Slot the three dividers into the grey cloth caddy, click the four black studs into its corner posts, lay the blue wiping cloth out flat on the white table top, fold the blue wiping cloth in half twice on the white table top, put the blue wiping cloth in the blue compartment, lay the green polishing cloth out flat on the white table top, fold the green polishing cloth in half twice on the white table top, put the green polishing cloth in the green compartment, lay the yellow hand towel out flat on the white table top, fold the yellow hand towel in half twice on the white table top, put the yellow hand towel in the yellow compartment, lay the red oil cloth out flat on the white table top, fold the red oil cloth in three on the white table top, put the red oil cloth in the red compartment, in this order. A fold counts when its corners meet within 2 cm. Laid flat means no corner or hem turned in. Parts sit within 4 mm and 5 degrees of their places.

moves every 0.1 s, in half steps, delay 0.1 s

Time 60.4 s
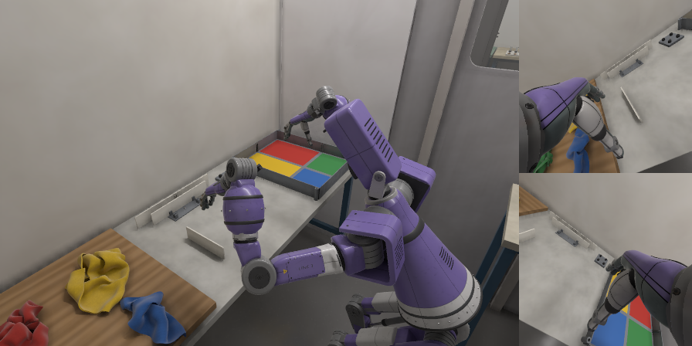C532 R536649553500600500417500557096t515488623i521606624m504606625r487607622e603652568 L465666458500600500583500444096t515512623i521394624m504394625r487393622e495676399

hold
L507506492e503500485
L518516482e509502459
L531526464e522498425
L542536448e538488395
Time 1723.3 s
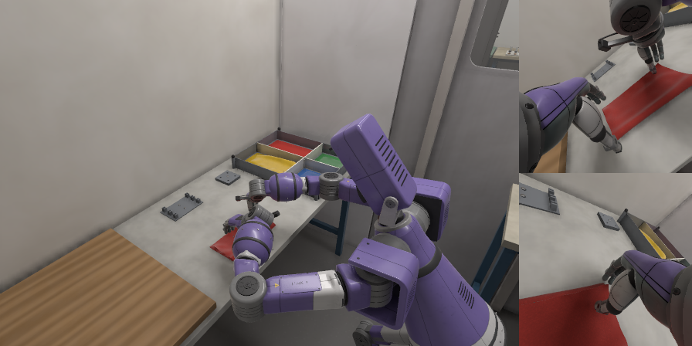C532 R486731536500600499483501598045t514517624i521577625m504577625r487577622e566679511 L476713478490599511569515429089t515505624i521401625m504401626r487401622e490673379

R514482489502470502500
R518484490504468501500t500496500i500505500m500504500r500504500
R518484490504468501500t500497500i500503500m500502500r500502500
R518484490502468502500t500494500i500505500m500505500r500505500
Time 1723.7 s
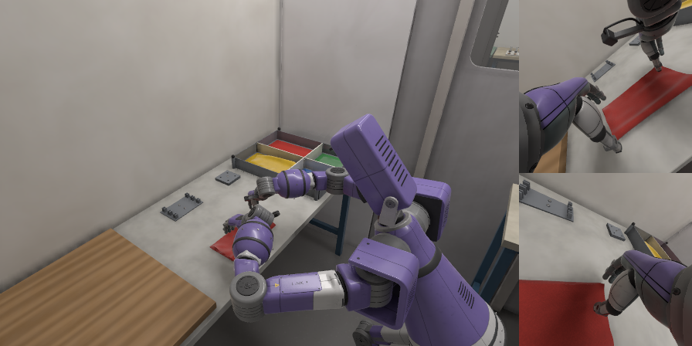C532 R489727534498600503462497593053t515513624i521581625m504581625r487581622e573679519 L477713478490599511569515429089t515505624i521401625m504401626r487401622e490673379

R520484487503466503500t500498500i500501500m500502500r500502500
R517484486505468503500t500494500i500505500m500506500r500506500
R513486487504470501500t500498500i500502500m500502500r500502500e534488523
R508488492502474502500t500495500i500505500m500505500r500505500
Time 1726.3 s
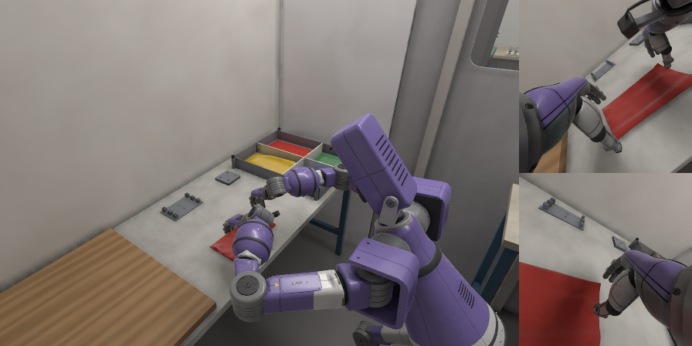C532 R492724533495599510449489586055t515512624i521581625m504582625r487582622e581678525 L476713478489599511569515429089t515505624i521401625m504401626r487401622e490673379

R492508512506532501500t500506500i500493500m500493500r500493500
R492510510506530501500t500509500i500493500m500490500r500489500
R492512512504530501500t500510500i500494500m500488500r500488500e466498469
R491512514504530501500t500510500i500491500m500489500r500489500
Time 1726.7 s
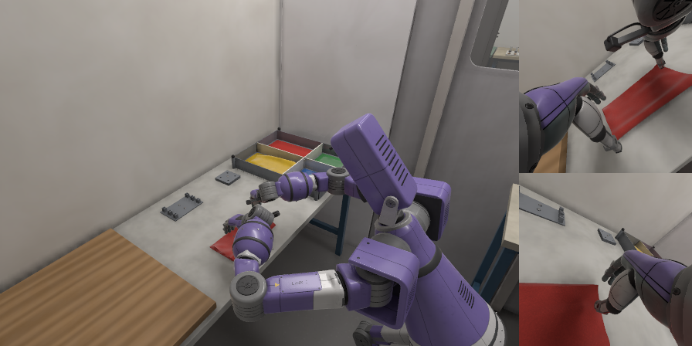C532 R490726536497599514471485595039t515519624i521573625m504574625r487574622e574680519 L476713478489599511569515429089t515505624i521401625m504401626r487401622e490673379

R490510512505530503500t500510500i500494500m500495500
R494514510507528503500t500509500i500490500m500495500r500494500
R495514507506524501500t500503500i500495500m500496500
R499514504504514499500t500502500i500495500m500496500
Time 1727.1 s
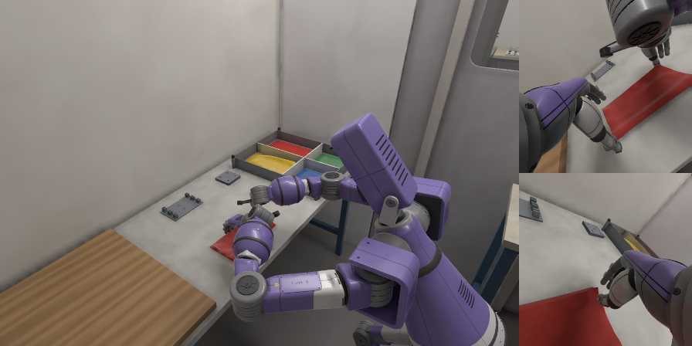C532 R489729539499598518494482598017t515532624i521564625m504563625r487563622e567680511 L476713478490599510569515429089t515505624i521401625m504401626r487401622e490673379

R499514504t500503499i500498499m500498499
R500516502502500502500t500501500i500499500m500499500
R500518500
R500516502496500501500
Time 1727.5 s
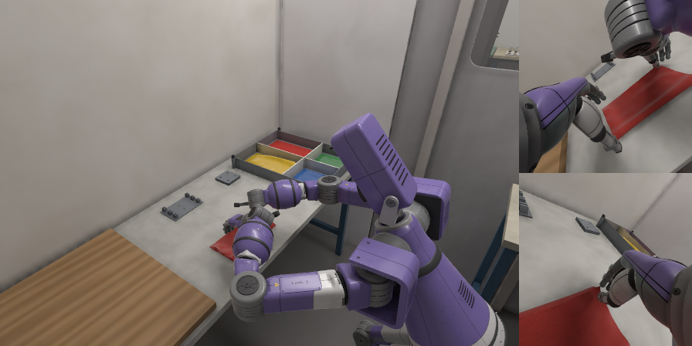C532 R489732539500598520500480598010t515535624i521559625m504559625r487560622e564682508 L477713478490599511569515429089t515505624i521401625m504401626r487401622e490673379

R501512504488500501500t500499500i500501500m500501500r500501500
R501510506484500500500t500498500i500502500m500502500r500502500
R501510506482500500500i500503500m500503500
R501510506482500500500t500498500
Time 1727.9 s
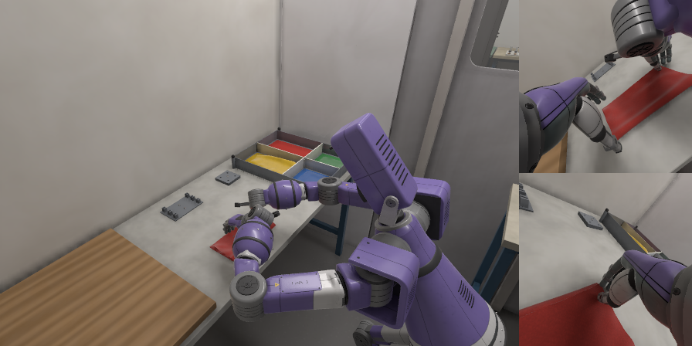C532 R489735540500599513500487599012t515533624i521560625m504560625r487561622e565683508 L477713478490599511569515429089t515505624i521401625m504401626r487401622e490673379

R501508506484500500500r500501500
R501506504485500499500m500501500
R498504502490500500500t500499500
R498504502
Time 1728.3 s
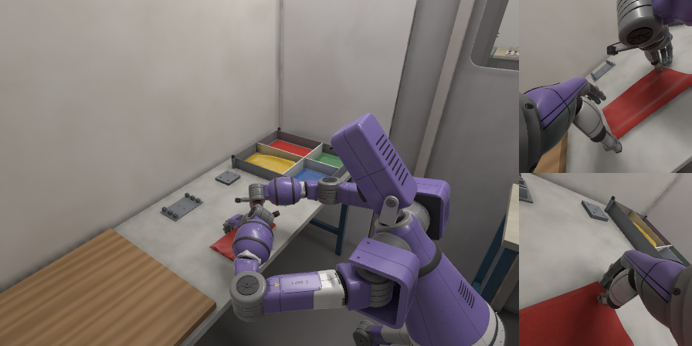C532 R489737540500600500500500600016t515532624i521562625m504563625r487563622e564683508 L476713478490599511569515429089t515505624i521401625m504401626r487401622e490673379

R500502502498500500500
R500502500t500499501
hold
Rt500501500i500498500m500497500r500498500
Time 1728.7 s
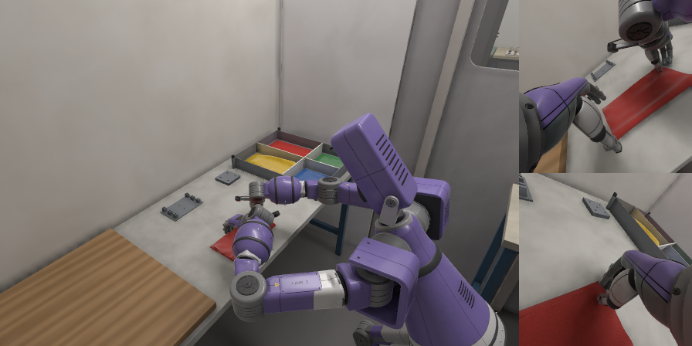C532 R489737541500600498500502600016t515531624i521562625m504563625r487563622e564682508 L477713478490599511569515429089t515505624i521401625m504401626r487401622e490673379

R500504498t500504499i500497500m500498500r500494500
Rt501512496i500493498m500496498
R500504498t502518494i499490497m500495498r500495499
Rt501513496i499493498m500496499
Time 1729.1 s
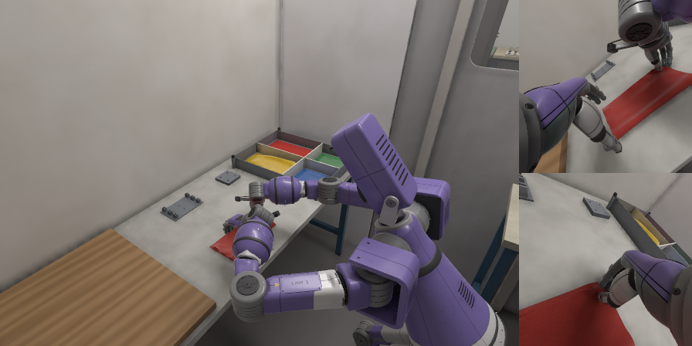C532 R489737540500600498500502600006t515538622i521558624m504560624r487558622e564683507 L477713477490599511569515429089t515505624i521401625m504401626r487401622e490673379

Rt501505499i500497499m500498500
Rt501503499r500499500
Rt500501500i500499500r500498500
Rt500499501m500499500
Rt500497501i500501500m501500500
Ri500501500
Rt499496501r500499500
Ri500501501
Rt499496502m499500501
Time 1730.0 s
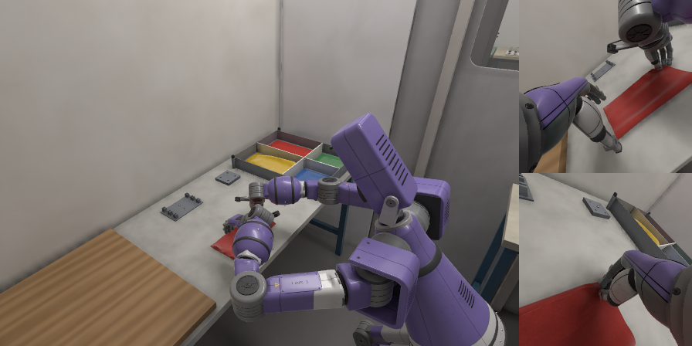C532 R489737540500600498500502600004t515539623i521557625m505558625r487553621e564683507 L477713478490599511569515429089t515505624i521401625m504401626r487401622e490673379

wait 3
Rm500499500r500499500
hold
hold
Ri500499500
hold
hold
Rt500498501
hold
hold
Rt500498500r500499500
Rm500499499
hold
Rt500499501m500499500
hold
hold
R498500500
R498494500i500499500
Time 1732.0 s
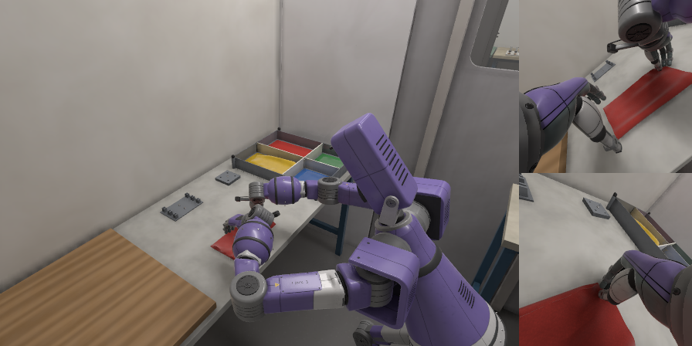C532 R489737540500600498500502600003t515539624i521557625m504557625r487551621e564683507 L477713477489599511569515429089t515505624i521401625m504401626r487401622e490673379

R500488500
R502480502r500499500
R502478502500494500500t500499500i500501500m500501500r500501501
R502478498500486500500r500504500
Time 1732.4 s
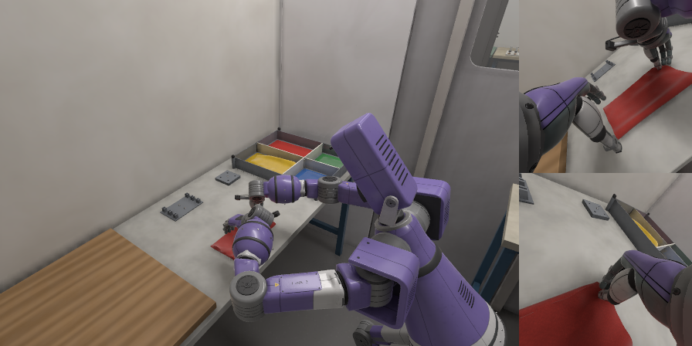C532 R489735540500600498500502600003t515538624i521556625m504556625r487551621e565681508 L476713478490599511569515429089t515505624i521401625m504401626r487401622e490673379

R504482491502478502500t500493500i500507500m500506500r501508500
R507482486504472501500t500497500i500504500m500502500r500507500e536494543
R509484484504468501500t500494500i500506500m500506500r500509500
R509482484504466501500t500498500i500501500m500501500r500504500
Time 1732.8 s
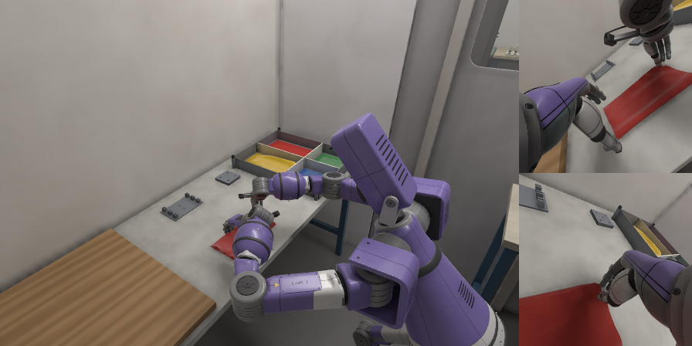C532 R490730539499600500485500599012t515534624i521561625m504560625r488558621e570680515 L476713478490599511569515429089t515505624i521401625m504401626r487401622e490673379

R508484482502466502500t500493500i500506500m500506500r500508500
R507486484502468502500t500498500i500501500m500501500r500502500
R507486484502468502500t500494500i500506500m500506500r500506500
R509484484504466501500t500499500i500501500m500502500r500501500
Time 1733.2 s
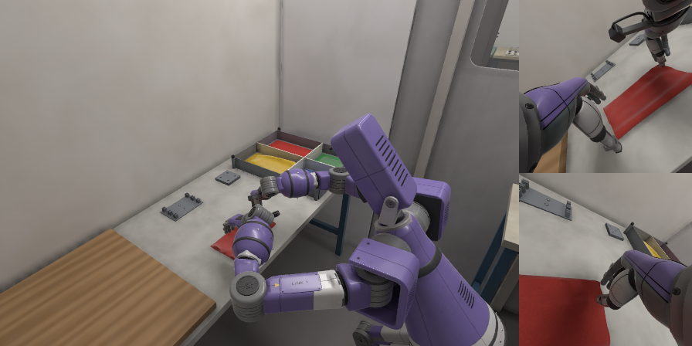C532 R491727535498600503461496592021t515529624i521565625m504565625r487565621e578680522 L477713478490599511569515429089t515505624i521401625m504401626r487401622e490673379

R509484484504466501500t500493500i500506500m500507500r500507500
R507484484502468502500t500499500i500501500m500501500r500501500
R507488486502474502500t500494500i500506500m500506500r500506500e524490517
R506492490502480502500t500490500i500510500m500510500r500510500
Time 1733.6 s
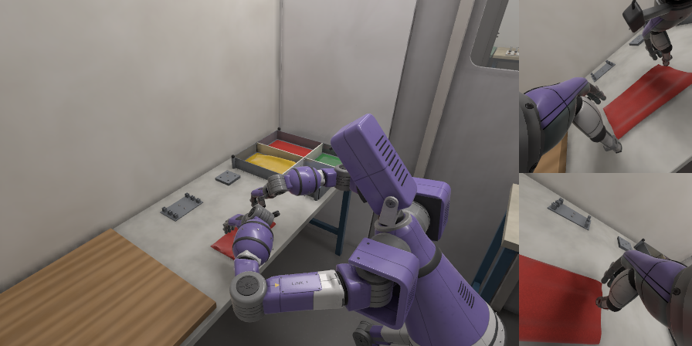C532 R493723532496600505439493579030t515524624i521569625m504570625r487570622e584679527 L477713478490599511569515429089t515505624i521401625m504401626r487401622e490673379

R503496495500490500500t500485500i500515500m500515500r500513500
R502498498t500483500i500516500m500516500r500515500
Rr500511500
Rt500494500
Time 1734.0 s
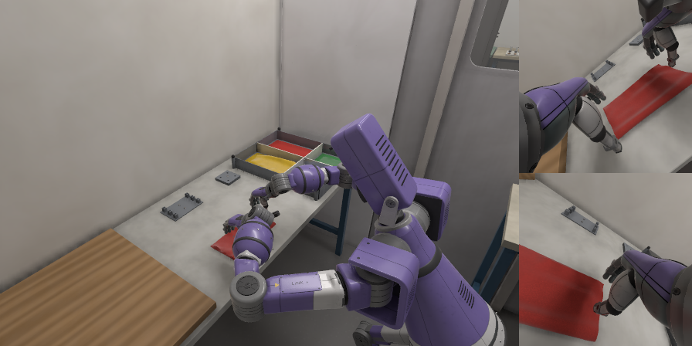C532 R494722530495600506432492573058t515510625i521584625m504584626r487583622e587678529 L476713478490599511569515429089t515505624i521401625m504401626r487401622e490673379

hold
hold
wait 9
R507504494500492500500t500498500i500502500m500502500r500502500 L502508502500500498500t500501500m500499500r500499500
R515508486498484498500t500497500i500503500m500503500r500503500 L504518501497498497500t500502500i500498500m500498500r500498500
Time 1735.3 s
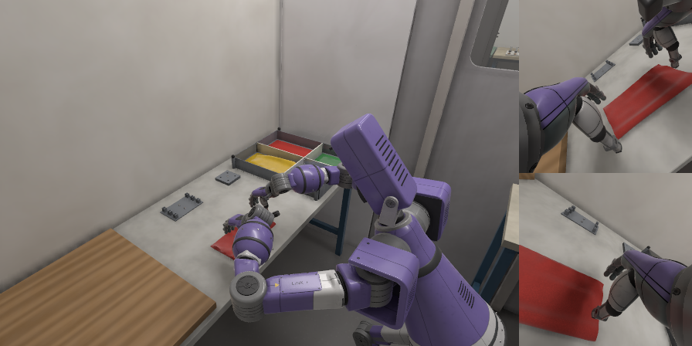C532 R494722530495600506432492573070t515504625i521589625m504589625r487590622e587678529 L476713478490599511569515429089t515505624i521401625m504401626r487401622e490673379

R522516481497476495500t500495500i500505500m500505500r500505500 L507528505492496493500
R527520475496470493500t500497500i500503500m500502500r500503500 L510534508490494492500t500502500i500498500m500498500r500498500
R534522470494468491500t500494500i500506500m500506500r500506500 L510540510490494490500
R536522467494468491500t500497500i500503500m500503500r500503500 L511542512492494490500t500501500i500499500m500498500r500498500e500506527
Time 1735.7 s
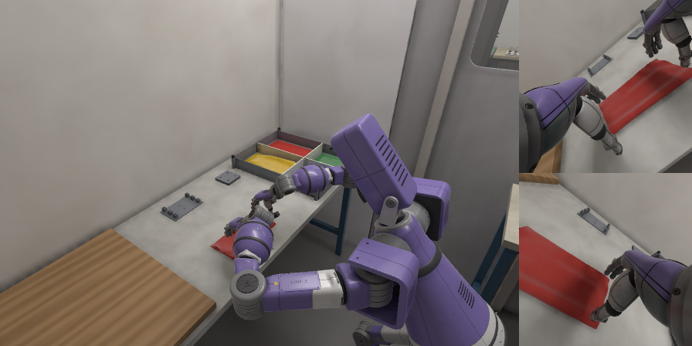C532 R499725526497600503421496561079t515500625i521594625m504594625r487594622e592680532 L478719478494600506571508430094t515508624i521398625m504399626r487399622e490675383

R534522468494468493500t500493500i500507500m500508500r500507500 L508542510492494490500
R532520468494468493500t500497500i500502500m500503500r500503500e527500510 L504540509492496490500t500501500i500499500r500498500
R523518476495476495500t501495499i500505500m501506500r500506500 L504536507492496493500
R513518487497486497500 L501528504495498497500
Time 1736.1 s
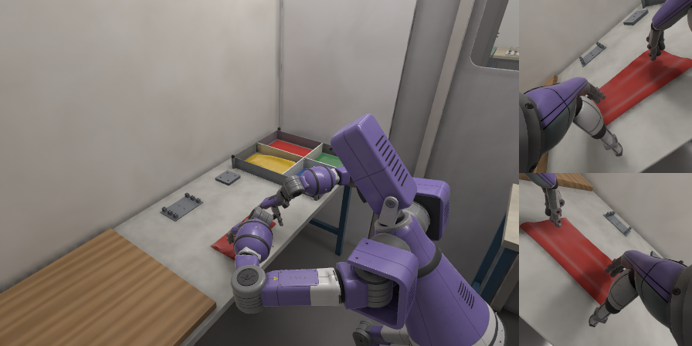C532 R506730519503600499408503540092t515493625i521601625m503600626r487601622e599681534 L480728480502600499574498433096t515509624i521397625m504397626r487397622e490677389

R509520494 L502524500
R502518498500498498500t500499500 L500520498
R500518500 L500518500
R500518500 L500518500
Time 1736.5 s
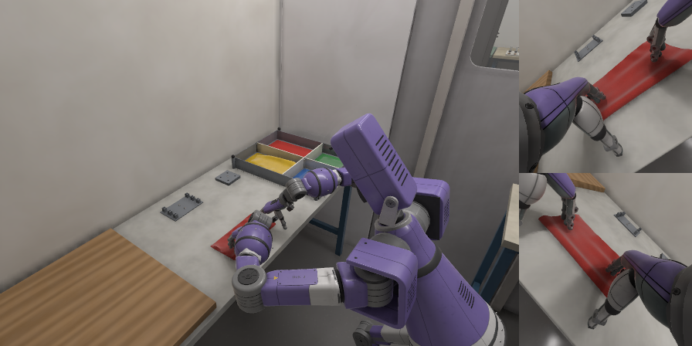C532 R508734517505600498406505533096t515491624i521603625m504604626r487604622e601682535 L481734481503600497575495434096t514509624i521398625m504397626r487396622e491680390

R500516500 L502514500
R500512500 L500510500
hold
hold
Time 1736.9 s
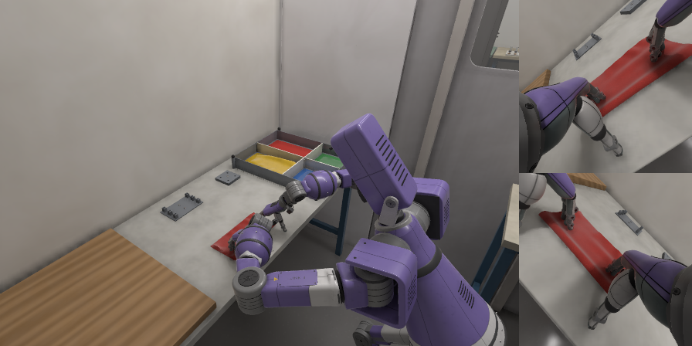C532 R508737517504600499406505533096t515491624i521603625m504603625r487604622e601684534 L481737481503600497575496434096t514509624i521398625m504397626r487396622e491681390

Lm500499500
Rm499500500
R502506500 L502504500
R507506496 L507504494
R515504493 L514502491m501499500
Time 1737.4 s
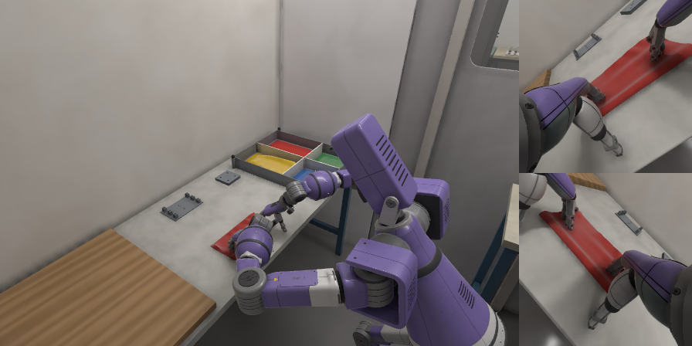C532 R508737517504600499406504533096t515491624i521603625m504604625r487604622e601684534 L481737481503600497575496434096t514509624i521398625m504397625r487396622e491681390

R524504487 L519504485m501501500
R529502483m501498501 L525504482
R529502481m501497501 L528504479m500502500
R527504482 L528504477m500503500
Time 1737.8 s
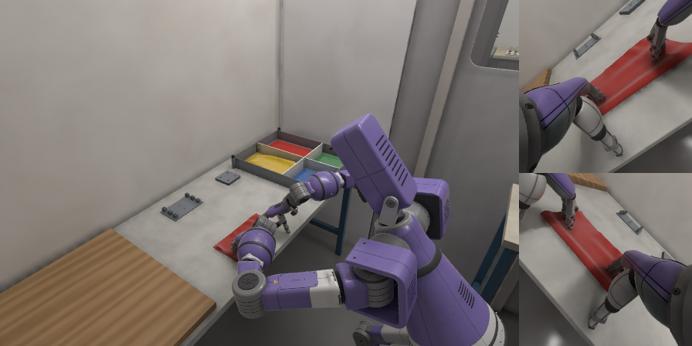C532 R513737514504600499406504533096t515491624i521604625m503605625r487604622e604684535 L485737478503600497575496434096t514509624i521398625m504395625r487396622e491682387

R526502480 L526502478
R528502479m500497500e515494505 L528502479i500498499m500503501e499494488
R530502479500500500500m500497500 L530502479500500500500m500503501
R528504479500500502500 L530506479502500502500
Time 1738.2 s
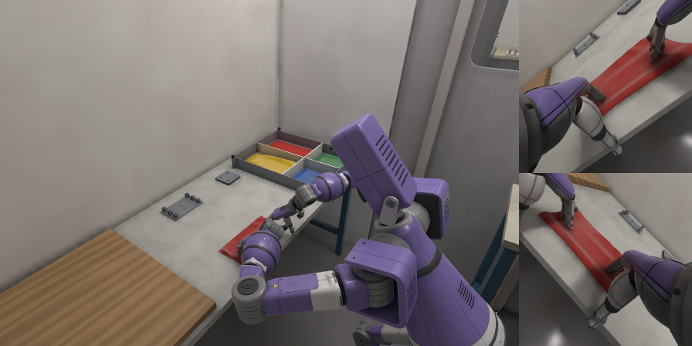C532 R518737510504600499406504533096t515491624i521603625m504604625r487604622e607684536 L491737473503600497575496434096t515509624i521398625m504396625r487396622e491682384

R528504479501500506500 L528508479503500503500
R528504479502500508500 L528508479505500505500i500495498m500502501
R528504479502500510500 L530508479505500505500
R530506479502500510500 L532506477506500507500i500494498
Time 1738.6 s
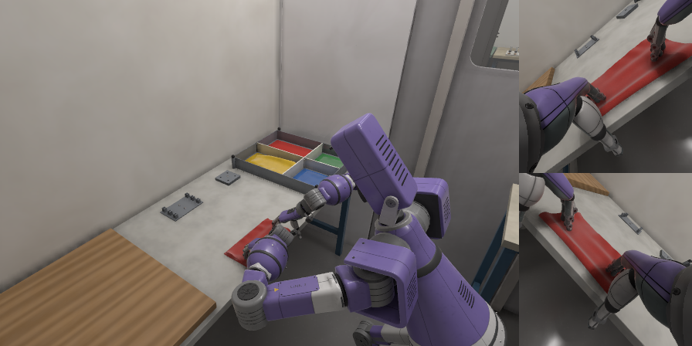C532 R524737505499600500406499533096t515491624i521603625m504602625r487604622e613686537 L497738469499600501575501434096t515509624i521400626m504396625r487396622e492683380

R531508481504500509500m500500501 L532508477506500507500m500503501
R531508481504500507500m500501500 L532508477506500507500i500497499
R529508481502500508500m500501500 L530508477506500507500i500499500e504508489
R527508482502500510500 L530508477506500507500i500501500
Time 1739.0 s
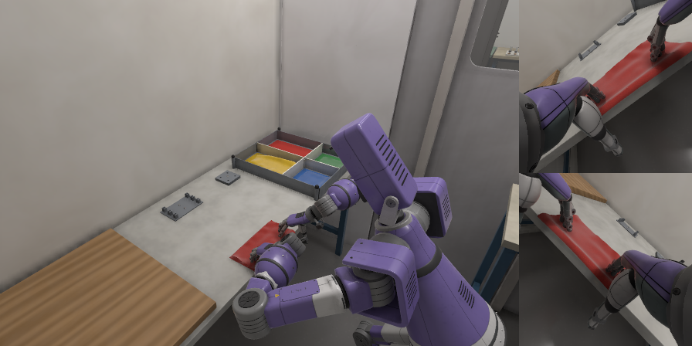C532 R531738501492600503406491533096t515491624i521603625m504603626r487604622e619689537 L503739464493600506574509434096t515509624i521396625m504397626r487396622e493686376

R521508483504500507500e516506500 L525508482505500505500m500503500
R516506488503500503500 L518506488
R509504494500500502500 L509504494500500500500m500502500
R503502497
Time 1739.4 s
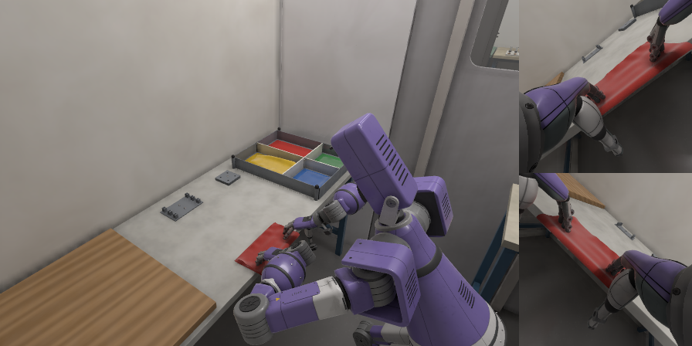C532 R535740498486599505407485533096t515491624i521604625m504604625r487604622e622690537 L508739461489599510574515435096t515509624i521397625m504397625r487396622e493688374

hold
Rm500498500
hold
R500498500m501498501 L500498500
R500490498i500499501m501498501 L500490502
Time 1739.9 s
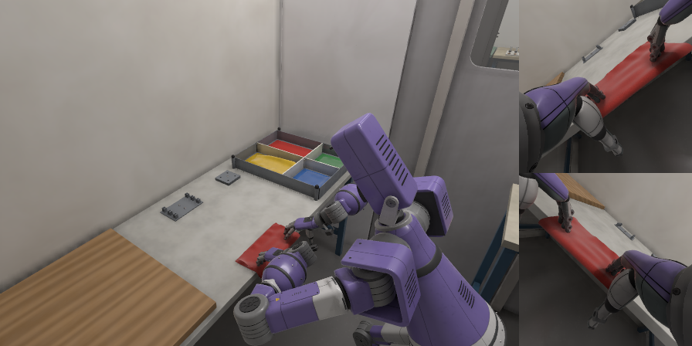C532 R536740497485599505407485533096t515491624i521604625m504604625r487604622e623691537 L509739460489599510574515435096t515509624i521397625m504397625r487396622e493688374

R498482498500500500500 L501482504500500502500
R496476499501500504500 L499476506503498505500m500499500
R494480501505500511500m499500500r500499500 L497480507507496511500r500501499
R495494503509500521500 L500494508512492518500
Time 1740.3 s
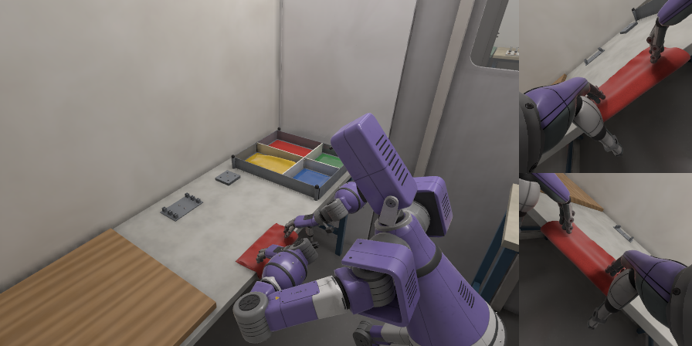C532 R535736497483598506407482533096t515491624i521601626m505602626r487604622e623690537 L508735461486598512574518436096t515509624i521397625m504398626r487396622e493688375

R497506503510500526500t500502500i500503499m499501499r500498500 L502506508517490523500t501499500i500501500m500500499r500501500
R499512504510502528500t500506502i500501500m500499500 L500512508518490525500m500501500e507532523
R498514502511502530500t500501501m500499500 L499514506518488525500r500501500
R497514503511500530500e526526490 L499512506518488525500t500499500m500501500
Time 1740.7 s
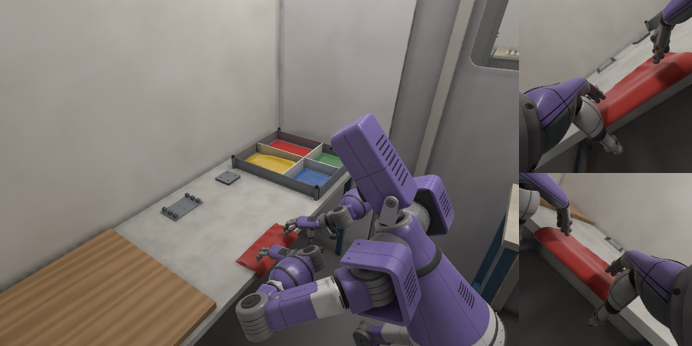C532 R534737498465593513413462532093t515494625i521602626m504602625r487602622e627694536 L508736463468592522574538444095t515508624i521398625m504398625r487397622e494693379

R497514503511500530500i500499500m500499500r500499500 L499512506518488527500i500501501m500501500r500501500
R497512503510500528500t500504501 L499514506518490527500r500501500
R494514501511500530500t499500500 L499514504518490527500t500498501r500502500
R494514501509498531500t500501500i500499500r500498500 L495514505518492527500t500493501i500504500m500501500
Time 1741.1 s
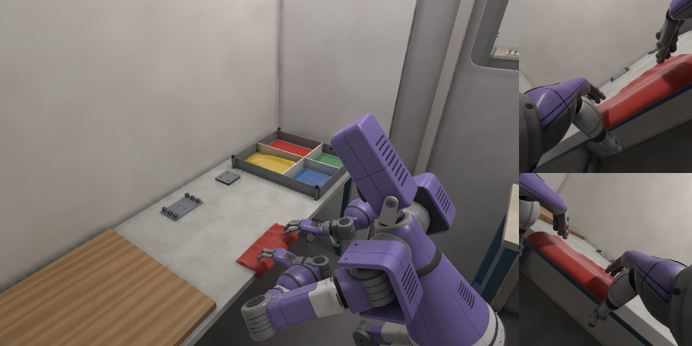C532 R532739499445581520424442528091t515495625i521600626m504601626r487601622e632700533 L507739465449581530568559457093t515507624i521399626m504399625r487399622e497701384

R494514501509496531500t500506501i500496501m500498500r500496500 L493516504516494527500t500496500i500501500m500504500r500503500e523542501
R495512503511494530500t500502500i500497500m500497500r500497500 L493514504516496527500i500502500e526546490
R494512501511494532500t500502500i500499500m500499500r500496500 L494514501516498527500t500498500m500502500r500504500e528544490
R492512502509492533500t500496499i500502499m500499500r500499500 L493512504514498528500t499500500i500499500m500501500r500501500e526538490
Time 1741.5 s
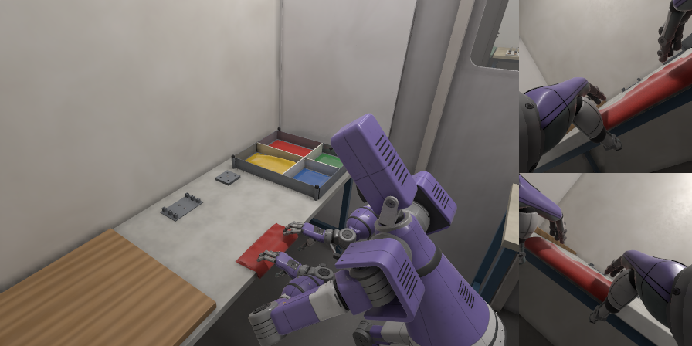C532 R530741500428565524439424520085t515498625i521597626m504599626r487598622e636707530 L505741466433564537556577469085t515503624i521401626m504403625r487402621e502710385

R492512502509492531500t500502499i500497499m500496499r500496500 L493512504515498529500t500497500i500503499m500504500r500504500e527536492
R492510502509494531500m500496500 L492512502517498529500e527534494
R490510502508494529500i500495500m500495500r500497500 L490512502516498525500t500497500m500504500r500504500e525530494
R486506501507494521500t500503500m500498500 L487508505510498518500t500499500m500501500
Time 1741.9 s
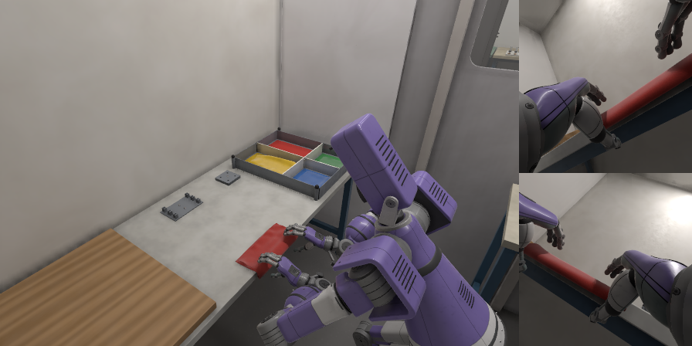C532 R528743500413544523457410512081t515499624i521594625m504595625r487594622e636712526 L503743467421544542539590479079t515500625i521405625m504406625r487406621e508718383

R482504504505496513500t500509501i500494501m500496500 L483506508507500513500t500494501i500503501m500502500r500501500e512512497
R480502504t500501500i500499500m500499500 L483502508503500505500t500499500i500502500m500501500
R484500503t500499500 L489500505t500495500i500504501m500502500e505504493
Lt500492500i500506500m500503500
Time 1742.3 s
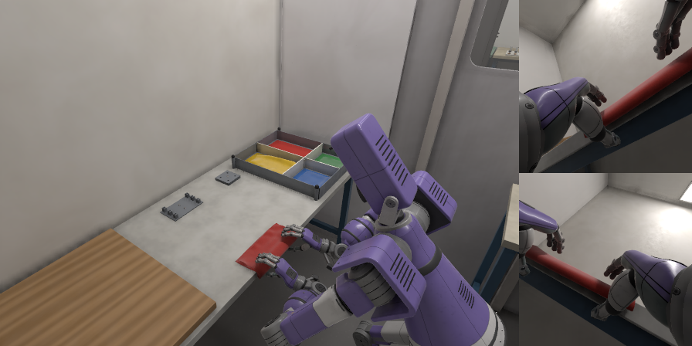C532 R524743501409536522465407508073t515504625i521591626m504592625r487593622e632715525 L499743468417536543532593483074t515496625i521407626m504408625r487407621e511721383

Lt500503500i501500500m500499500
Li500498500m500499500
hold
R500498500500500502500t500503500i500496500m500495500r500496500 L500500500500500502500t500499500i500503500m500504500r500505500
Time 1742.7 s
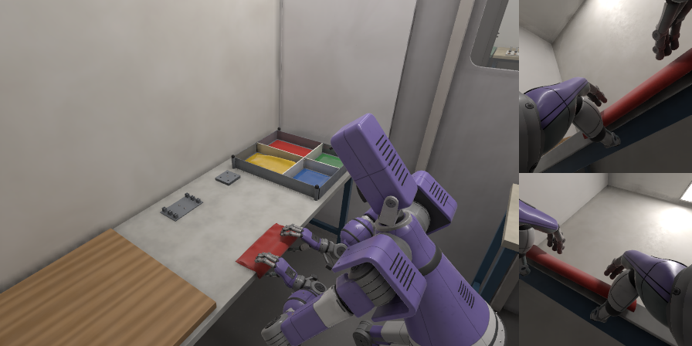C532 R523743501409536522465407508076t515501625i521592625m504592625r487593622e631715525 L499743468417536543532593483074t515498625i521408626m504408625r487407621e511722382

R504498499501500504500t500504500r500495500 L504498499503500503500t500498500i500503500e505506497
R506498499502500508500t500508500i500492500m500491500r500492500 L505496497504500507500t500494500i500506500m500508500r500508500
R507496496502500510500t500510500i500495500m500495500r500495500 L505494497504500509500t500491500i500509500m500505500e510512492
R507494496502500508500t500511500i500492500m500495500r500492500 L507490496504500507500t500491500i500510500m500508500r500505500
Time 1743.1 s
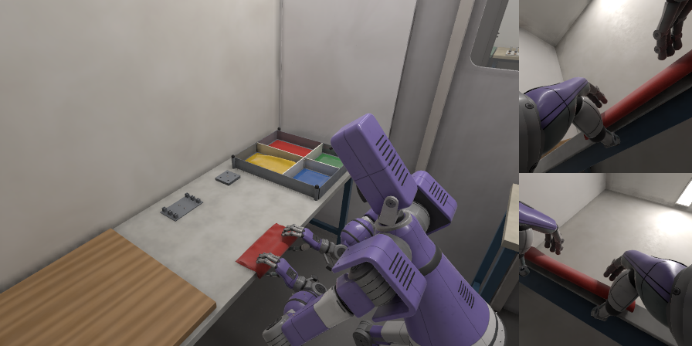C532 R524742501408532522469405508063t515507625i521586625m504585625r487587622e632715524 L500742468416532544528595485066t515494625i521413626m504414625r487414621e512723382

R509490496t500503500m500495500r500495500 L507490494t500491500i500509500m500505500r500505500e510508488
R509488496t500503500i500495500m500495500r500492500 L507488494t500492500i500504500m500505500r500505500
R507488496t500503500i500495500m500495500 L507490494t500497500i500506500m500505500r500505500e509506486
R506488499t500508500i500495500m500492500r500495500 L503488495t500496500i500506500m500505500r500508500
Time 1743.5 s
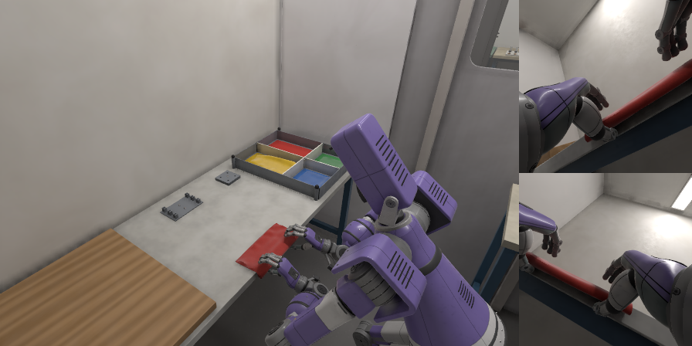C532 R526740500407530523471405507050t515514625i521579625m504579625r487579622e633715524 L501740467415530544526596486047t515484625i521422626m504421625r487420621e514724380

R502488500499500496500t500509500i500495500m500495500r500495500 L501488496497500497500t500496500i500507500m500505500r500505500
R500488500498500492500t500504500i500495500m500495500r500495500 L500490500496500493500i500506500m500505500r500505500
R498492502498500490500t500504500i500495500m500495500r500495500 L498492502496500491500t500495500m500505500r500505500
R497496505498500492500t500504500i500495500m500495500r500496500 L496496501496500493500t500497500m500502500r500505500
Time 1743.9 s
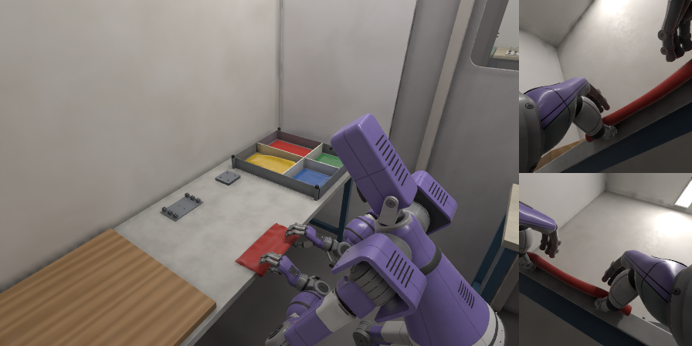C532 R527738500409534522467406508036t515522625i521572625m504573625r487573622e634713525 L501738466417534544530594484036t515480625i521431626m504427625r487427622e514724378

Rt500505499i500498500m500499500r500495500 L498498500t500493499i500505499m500502500r500508500
Rt500501500i500499500m500499500r500499500 Lt500497500i500500499m500503500r500502500
Rt500501500i500499500m500499500 Lt500498500i500499500r500499500
Rr500501500
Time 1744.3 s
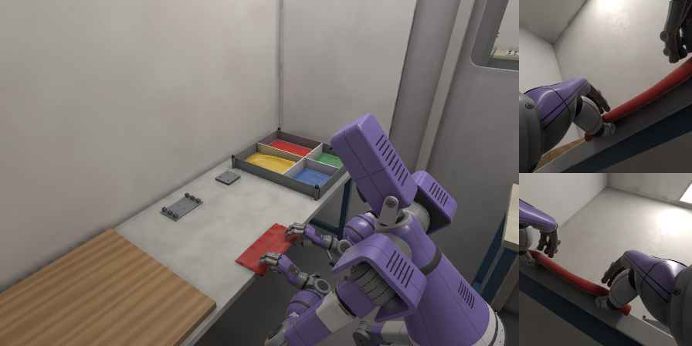C532 R526738500409536522465407508029t515525624i521569625m504569625r487569622e635712526 L501738467417536543532593483027t516475625i521434625m504431625r487433622e514724377

Lr500499500
hold
Rt500503500i500497500m500497500r500497500 Lt500496500i500504500m500503500r500503500
R502502500t500506500i500495500m500495500r500494500 L502504500t500493500i500506500m500505500r500505500
R504506499i500495500m500495500 L502506500i500506500m500505500r500505500
R504508499t500505500i500495500m500495500r500494500 L504508499t499494500i500506500m500505500r500505500
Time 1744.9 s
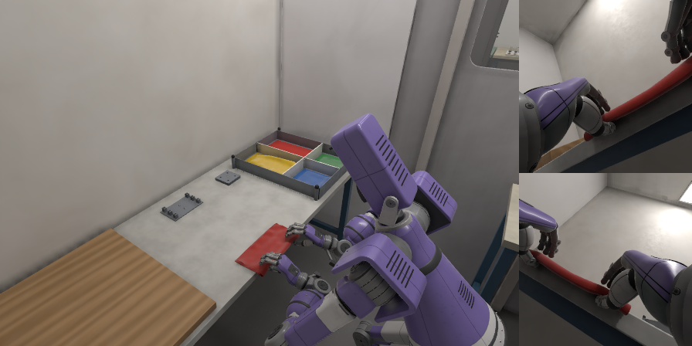C532 R526738500409536522465407508023t515528625i521566625m504566625r487567622e635712526 L501738467417536543532593483022t516472625i521435626m504434625r487434622e514724377

R504508499t499505500i500495500m500495500r500494500 L504508499t499494500i500506500m500505500r500505500
Rt499505500i500495500m500495500r500494500 Lt500494500i500506500m500505500r500505500
Rt500505500i500494500m500495500r500494500 Lt500494500i500507500m500505500r500505500
Rt500505500i500494500m500495500r500494500 Lt500494500i500507500m500505500r500505500
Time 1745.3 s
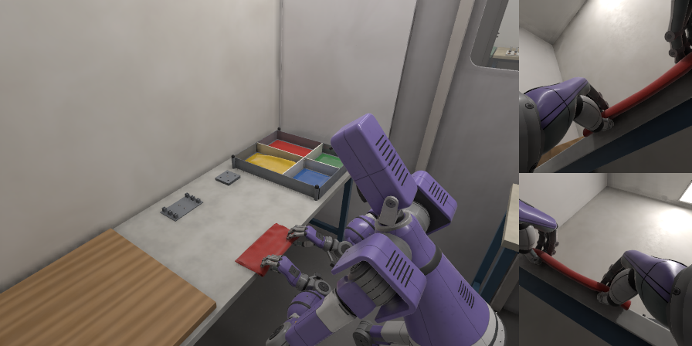C532 R527739500409536522465407508010t515534625i521560626m504560625r487559622e635713526 L502739466417536543532593483008t515464625i521442626m504441626r487440622e515725377

Rt500505500i500494500m500495500r500494500 Lt500493499i500507499m500506499r500505500
Rt500506500i500494500m500495500r500494500 Lt500492499i500508498m500506500r500505500
R498498500t500507500i500492499m500494500r500494500 Lt500496499i500505499m500506500r500505500
R498496500t500506499i500491498m500493499r500495499 L500498500m500506499r500505500
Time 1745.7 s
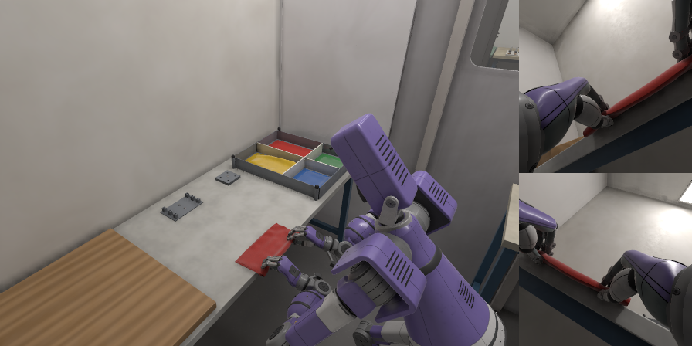C532 R527739500409536522465407508003t515537626i521555627m504555626r487552622e635713526 L502739466417536543532593483001t515462626i522446627m504446626r487446622e515725377

Rt500504498i500494498m500492498 Lt500493498i499507498m500503499r500506500
R500500502t500513496i500491497m500495497 Lt501483495i499510497m500504498
Rt501522493i499489496m501494496 Lt502476492i498514495m500506497
Rt502530489i498486494m501492495 Lt503472489i498516494m500507496
